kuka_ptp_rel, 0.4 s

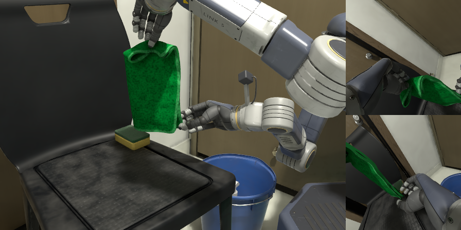R joints -29 30 -17 98 -66 -99 131, 543 -84 555, 93 0 -36, 0 -100 0, 26, tips 15 26 124, 21 68 125, 4 67 125, -13 68 122, -28 70 110. L joints 4 107 -68 34 126 -71 -62, 615 -99 765, 25 -41 -88, 8 91 -41, 1, tips 14 -34 125, 24 -51 126, 4 -50 126, -13 -47 122, -27 -49 110. Torso joints 68. Camera 626 703 904, -7 -92 -38, -100 7 0

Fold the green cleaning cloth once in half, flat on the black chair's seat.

R: PTP_REL {A1 0.15, A2 -0.04, A3 0.09, A4 -0.20, A5 0.11, A6 0.30, A7 0.16}
R: GRIP(12.5)
R: SET_thumb({thumb_x 0.1, thumb_y 4.8, thumb_z 0.0})
R: SET_index({index_x -0.1, index_y -6.3, index_z 0.1})
R: SET_middle({middle_x 0.0, middle_y -6.9, middle_z 0.1})
R: SET_ring({ring_x 0.0, ring_y -7.0, ring_z 0.0})
R: SET_little({little_x -0.2, little_y -8.5, little_z 0.1})
L: GRIP(0.0)
